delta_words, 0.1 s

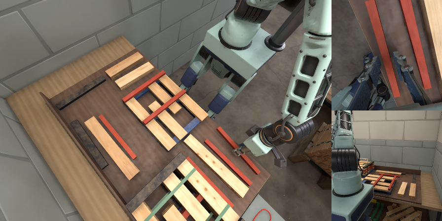R 366 668 146, 0 100 2, -79 1 -61, 32. Base. Camera 1535, 8 91 42, 100 -8 0

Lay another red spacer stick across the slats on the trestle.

R right 1 down 9 near 1 tipaway 0 B500500500
